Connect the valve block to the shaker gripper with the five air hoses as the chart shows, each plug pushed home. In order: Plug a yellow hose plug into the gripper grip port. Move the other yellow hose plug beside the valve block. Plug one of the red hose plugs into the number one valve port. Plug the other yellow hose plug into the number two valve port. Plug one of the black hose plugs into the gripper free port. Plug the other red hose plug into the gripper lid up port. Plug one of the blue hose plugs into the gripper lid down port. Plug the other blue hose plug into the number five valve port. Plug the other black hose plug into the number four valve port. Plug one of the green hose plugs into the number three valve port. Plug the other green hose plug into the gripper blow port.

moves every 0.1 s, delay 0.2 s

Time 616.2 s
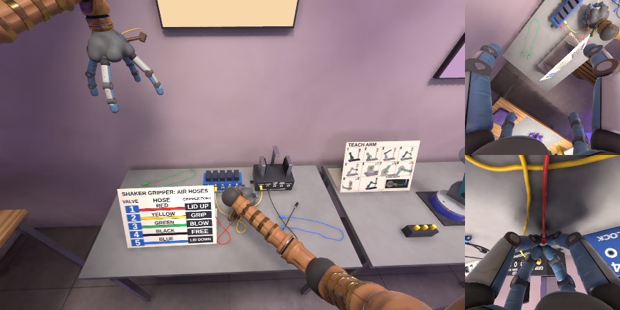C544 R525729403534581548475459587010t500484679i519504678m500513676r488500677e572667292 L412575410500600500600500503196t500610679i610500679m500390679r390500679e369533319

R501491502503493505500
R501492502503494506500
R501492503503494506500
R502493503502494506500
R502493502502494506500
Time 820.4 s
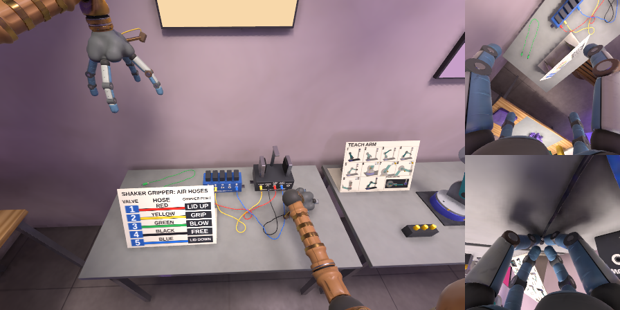C544 R605733399554575538504452588017t500481678i518501679m500518678r482500679e583673269 L411575411500600500600500503196t500610679i610500679m500390679r390500679e368533319

R503499497
Rt500499501
Rt500499501
hold
R502500497500501501500
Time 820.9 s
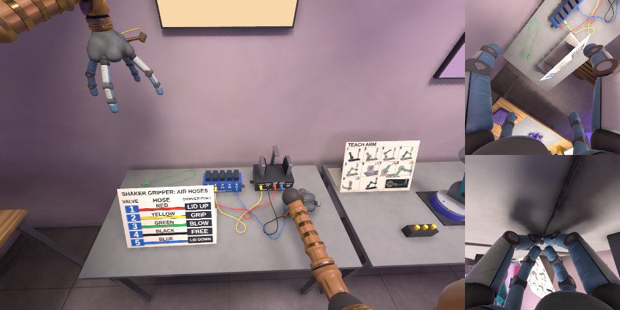C544 R607733397557575533511453588017t500481679i518501679m500518678r482500679e583673270 L411575411500600500600500503196t500610679i610500679m500390679r390500679e368533319

R503500493500503501500
R504501489500505501500
R506501485500507501500
R508501482500509500500
R508501481500510500500
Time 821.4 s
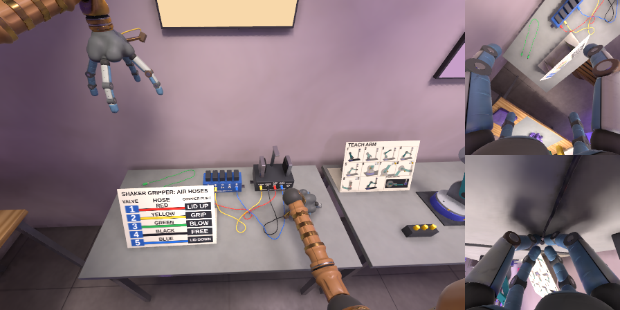C544 R608733394558576530515454587016t500482679i518501679m500518678r482500679e582674269 L411575411500600500600500503196t500610679i610500679m500390679r390500679e368533319

R506501480499510501500
R505501479499509501500t500497501
R504501479500509501500
R504501479500510501500
R503501479499510501500t500496502e501500500
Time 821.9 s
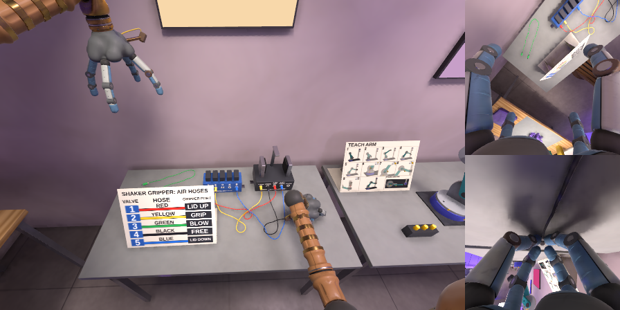C544 R611733384561577520530454584016t500483678i518501679m500518678r482500679e578675265 L411575411500600500600500503196t500610679i610500679m500390679r390500679e368533319

R502501480499510501500t500496502
R502501480499509501500t500495502
R502501479499509501500
R501501478500510501500
R501501478500510501500
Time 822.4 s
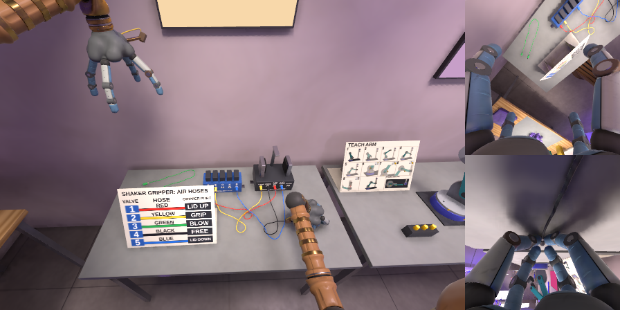C544 R612733373562578508546456577016t500483678i518501679m500518678r482500679e574676262 L411575411500600500600500503196t500610679i610500679m500390679r390500679e368533319

R502500478499509501500t500495503
R501501479499509501500
R499501480500510501500
R497501479500510501500
R495501479499509501500t500495502
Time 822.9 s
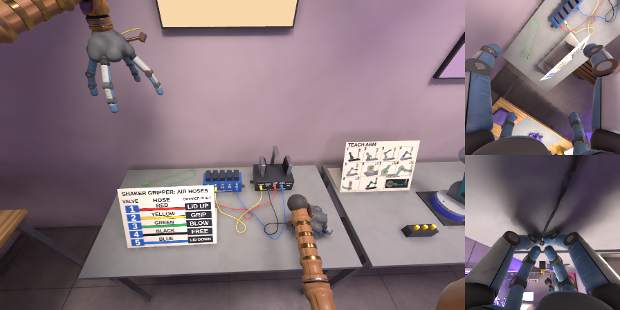C544 R613733361561579497559457568017t500482679i518501679m500518678r482500679e568677258 L411575411500600500600500503196t500610679i610500679m500390679r390500679e369533319

R495500480499509501500
R494500480500510501500
R492501481500510501500
R491501482500510501500
R490501482500510502500
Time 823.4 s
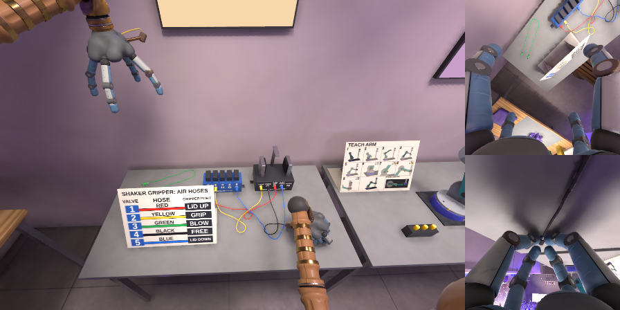C544 R610733351558581487571458556018t500481679i518501679m500518678r482500679e563678255 L411575411500600500600500503196t500610679i610500679m500390679r390500679e369533319

R491500484500508502500
R493500487500506501500t500497502
R496501492500505500500
R498501496t500498501
hold
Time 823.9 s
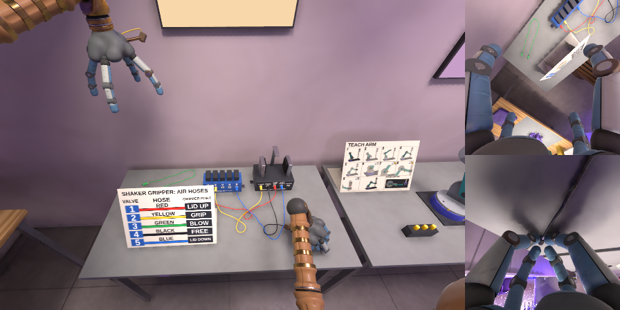C544 R604733342553582478581459543018t500481680i518501679m500518678r482500679e558678253 L411575411500600500600500503196t500610679i610500679m500390679r390500679e369533320

Rt500498501
Ri501499500
R501500499t500495501i504499501m500503501r497500500
R501498498t500494501i505499501
R501496498i503500500m500502500
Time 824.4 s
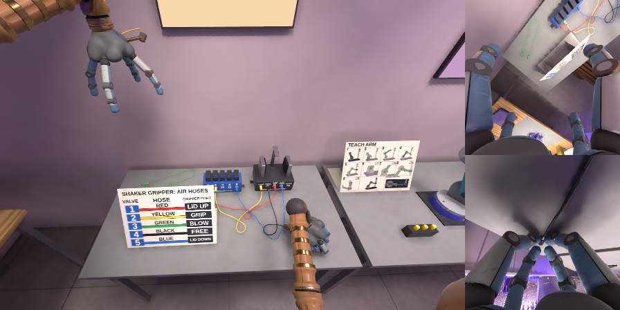C544 R604733341553582477581459542018t500481679i518501678m500518678r482500679e559678253 L411575411500600500600500503196t500610679i610500679m500390679r390500679e369533320

R501494499t500497500
R502494499t500501499
R502496498500499501500t500503499
R502498498
R504499499500498500500
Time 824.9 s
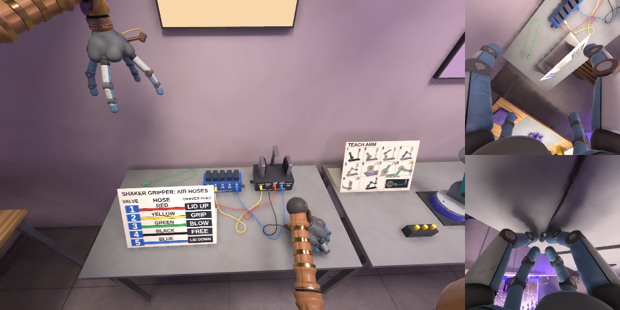C544 R604730341553582478581459542026t500476680i522500679m500521679r479500679e558678253 L411575411500600500600500503196t500610679i610500679m500390679r390500679e369533319

R507499499
R508499499500498500500
R510499499
R511500498500499500500
R510500498500499500500
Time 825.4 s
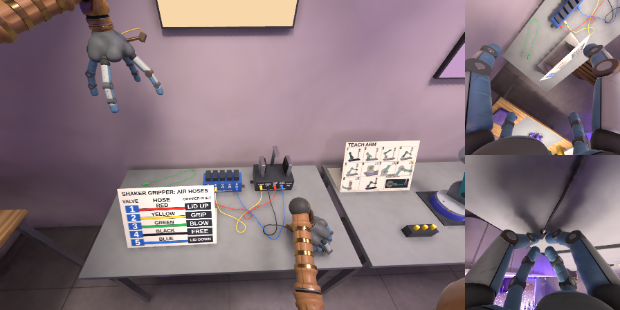C544 R607730341553582479580460545023t500478679i522500679m500521679r479500679e557678252 L411575411500600500600500503196t500610679i610500679m500390679r390500679e369533319

R508500498501499500500
R505500499501499500500
hold
R501500499
hold
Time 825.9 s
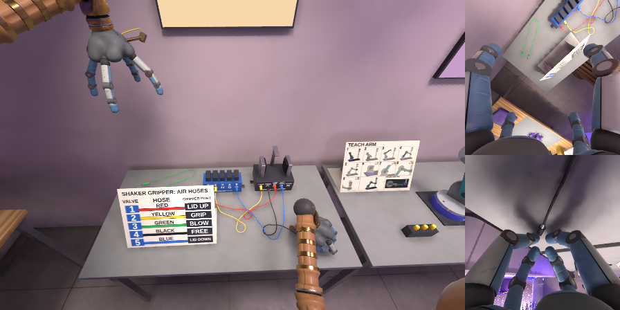C544 R611730341553582480579460546023t500478679i522500679m500521679r479500679e557678251 L411575411500600500600500503196t500610679i610500679m500390679r390500679e369533319

hold
R500501499500503500500
R498501499500507500500
R498501499500508500500
R498501500500508500500
R498501500500508500500
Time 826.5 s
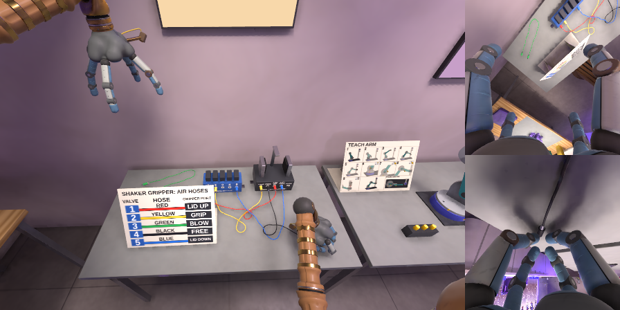C544 R610730341552582477582459541023t500478679i522500679m500521679r479500679e559678253 L411575411500600500600500503196t500610679i610500679m500390679r390500679e369533320

R499500499500507500500
R499500498
hold
R500500499500501501500
hold
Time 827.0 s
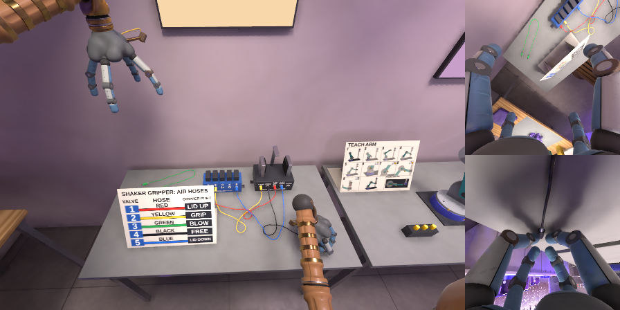C544 R609731340550582471585459532023t500478679i522500679m500521679r479500679e565678256 L411575411500600500600500503196t500610679i610500679m500390679r390500679e368533319

R501500499500500500500
hold
hold
R500500498
R499502498
R500503498
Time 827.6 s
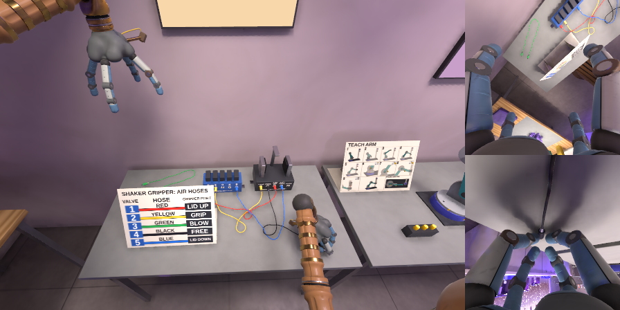C544 R609731340549582471586459532023t500478679i522500679m500521679r479500679e566678257 L411575411500600500600500503196t500610679i610500679m500390679r390500679e369533319

R501503499
R501504499
R501504499
R500504499
R501504499i500499500
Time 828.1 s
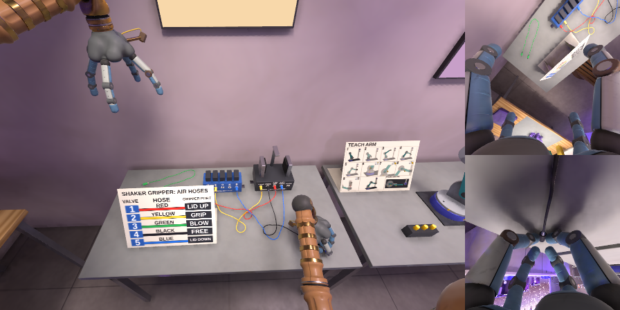C544 R608733340549582471586459531022t500479679i522500679m500521679r479500679e565678257 L411575411500600500600500503196t500610679i610500679m500390679r390500679e369533319

R501504499
R501505499
Rt500496502
Ri500497501
Rt500494503i500496501
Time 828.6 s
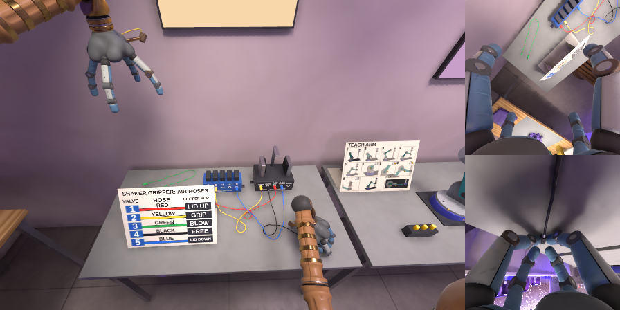C544 R608733341549582471586460531019t500482677i521502678m500521679r479500679e566678257 L412575411500600500600500503196t500610679i610500679m500390679r390500679e369533320

Rt500493503
Rt500495503i501496501m500498500r503500500
Rt500496502i501498501m500496500r505500500
Rt500497502m500495500
Rt500501500i495498498m500496498r504500497
Rt500504498i490498495m500492494r508500494
Rt500506497i486497493m500489493r511500493
Ri487496493m500492495
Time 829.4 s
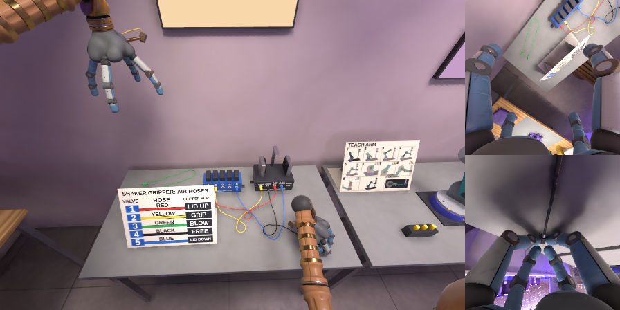C544 R608733341549582471586460532014t500483677i520503678m500516678r484500678e566678257 L412575411500600500600500503196t500610679i610500679m500390679r390500679e369533320

R502501499
R502500499
hold
R501499499
hold
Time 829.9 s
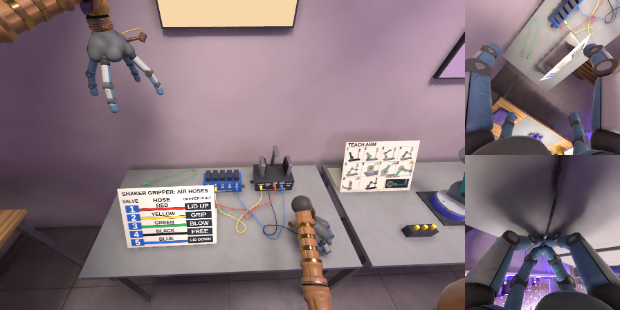C544 R608734340549582471586460531006t500485676i518505677m501510674r490499674e565678257 L411575411500600500600500503196t500610679i610500679m500390679r390500679e369533320

Rt500504498i490495495m499498499r503501499
Rt500501500i494495498m499502501r498501501
Rt500500501i496495498m499503502r497501501
hold
Rt500501499i494496497r500501500
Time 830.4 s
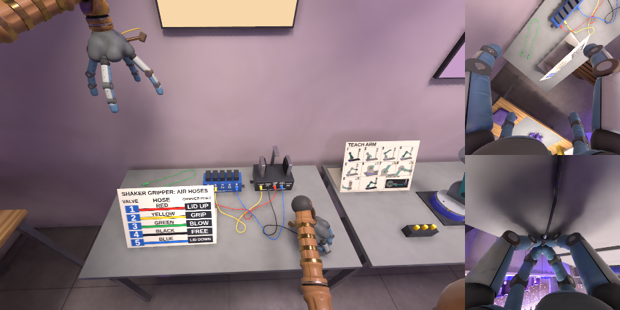C544 R608733340549582471586459531008t500484677i518505678m501511674r489499675e565678257 L411575411500600500600500503196t500610679i610500679m500390679r390500679e369533319

Rt500502498i493496496m499498499r502501499
Rt500503498i491496496m499497498r504501498
Rt500501500i495496498m499500500r500500501
R501500499
hold
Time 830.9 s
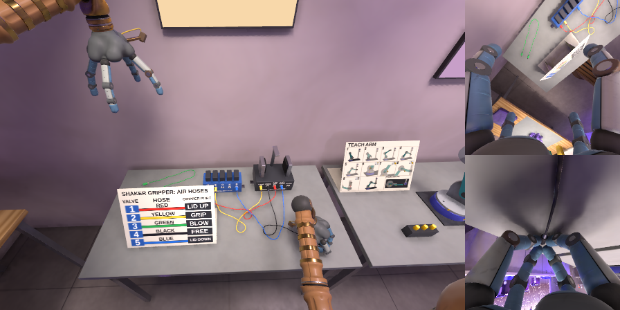C544 R608733340549582471586459531009t500484677i518504677m501512675r488500675e565678257 L411575411500600500600500503196t500610679i610500679m500390679r390500679e369533319

Rt500502499i493496497m500498499r502501499e500500503
Rt500503498i491496496m500497498r504501497
Rt500504498i490496495m500495498r505500497
Rt500503498i492496495m500498498r503500498
Rt500501500i496496498m499502501r498501501
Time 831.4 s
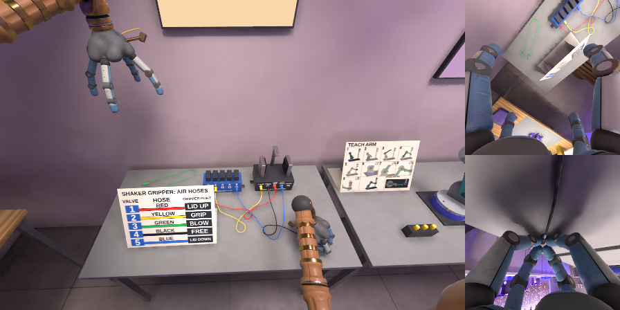C544 R608733340549582471586460532009t500484677i518504678m500512675r488500675e565678257 L411575411500600500600500503196t500610679i610500679m500390679r390500679e369533320

Re499500503
hold
Rt500502499i494496497m500499499r501500499
Rt500503498i492496496m500497498r503500498
Ri491496496m500496498r504500498
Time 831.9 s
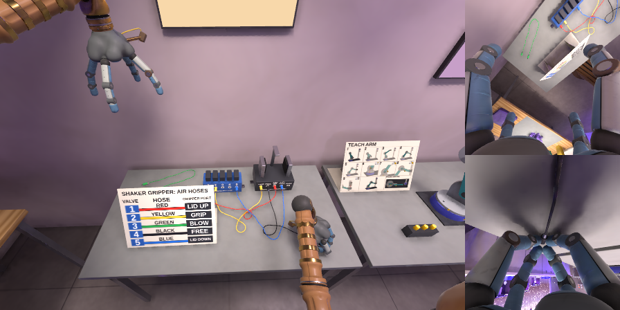C544 R608733340549582471586460531010t500484677i518504678m500513676r487500676e564678257 L411575411500600500600500503196t500610679i610500679m500390679r390500679e369533320

Ri493496496m500498499r502501499
Rt500501500i496496498m499502501r499501501
hold
Ri495496498m499501501
R500500497500498500500t500502499i493496497m500498499r502500499
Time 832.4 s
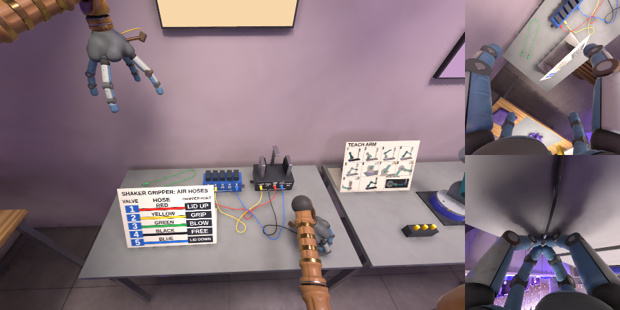C544 R608733340549582471586460532009t500484677i518504677m501512675r489499675e564678257 L411575411500600500600500503196t500610679i610500679m500390679r390500679e369533319

R499500495500497500500t500503498i492496496m500496498r503500498
R497500492500495500500t500504497i490496495m500495497r505500497
R496500490500493499500t500503498i492496496m500497499r502501499e493501486
R495500490500492499500t500501500i496496498m499502501r498501501
R494501489500490499500
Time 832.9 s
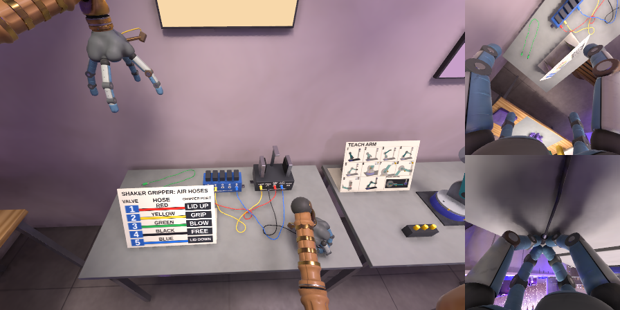C544 R607733339551582473584460536009t500483677i517504677m501512674r489499675e561678253 L411575411500600500600500503196t500610679i610500679m500390679r390500679e368533319

R494501487500490499500m499501500r499501500
R495501489500492499500t500502499i494496497m500498499r502501499
R496501490499492499500t500503498i492495496m500496498r504500498
R495501491499492500500t500504498i490495495m500495498r505500498
R495501491500492500500t500505497i489496494m500495497r505500497
